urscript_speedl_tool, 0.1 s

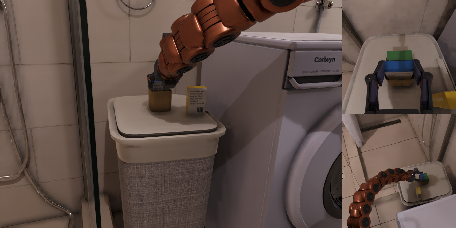R -27 187 847, -21 50 84, 97 0 24, 54. Camera 893, 1 32 95, 100 -3 0

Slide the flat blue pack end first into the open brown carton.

speedl(in_tool([-0.007, 0.003, 0.002, 0.00, 0.00, 0.00]), a=5)
rq_move(122)
